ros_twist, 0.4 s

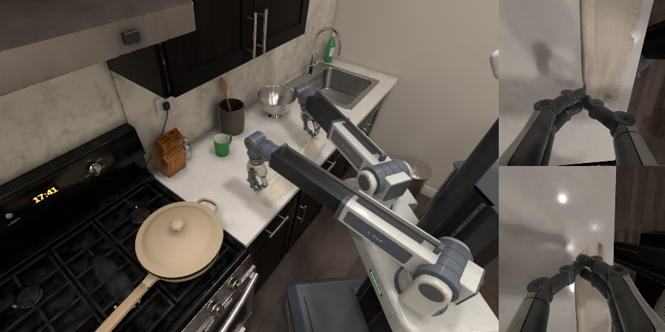R 121 -692 55, -33 30 -90, -62 65 44, 0, tips 0 -8 146, 12 2 147, -12 3 147. L 468 -341 54, -8 7 -99, -70 71 10, 0, tips 0 7 146, 12 -3 147, -12 -5 147. Camera 610 447 952, -9 -71 -69, -99 11 2

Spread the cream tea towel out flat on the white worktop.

right_twist: {linear: {x: 0.080, y: -0.083, z: -0.062}, angular: {x: -0.03, y: -0.11, z: 0.01}}
right_gripper: {position: 0.000}
right_thumb: {thumb_x: 0.000, thumb_y: 0.000, thumb_z: 0.000}
right_index: {index_x: 0.000, index_y: 0.000, index_z: 0.000}
right_middle: {middle_x: 0.000, middle_y: 0.000, middle_z: 0.000}
left_twist: {linear: {x: 0.078, y: -0.077, z: -0.060}, angular: {x: -0.29, y: -0.30, z: 0.00}}
left_gripper: {position: 0.000}
left_thumb: {thumb_x: 0.000, thumb_y: 0.000, thumb_z: 0.000}
left_index: {index_x: 0.000, index_y: 0.000, index_z: 0.000}
left_middle: {middle_x: 0.000, middle_y: 0.000, middle_z: 0.000}
